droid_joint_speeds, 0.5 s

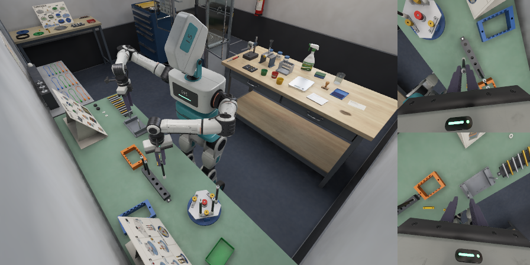R joints 139 65 -118 119 -65 96 101, 355 -295 1111, 0 0 -100, -77 -64 0, 37. L joints 114 33 -105 87 -71 89 -67, 506 168 1074, 1 0 -100, 88 -48 1, 14. Torso joints 399. Base. Camera 863 730 1935, -53 -46 -71, -65 76 0

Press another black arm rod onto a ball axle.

[0.00, 0.00, 0.00, 0.00, 0.00, 0.00, 0.00, 0.71, 0.25, 0.78, -0.11, 0.45, -0.07, 0.17, 0.17, 1.00, -0.001, 0.000, 0.000, 0.000]
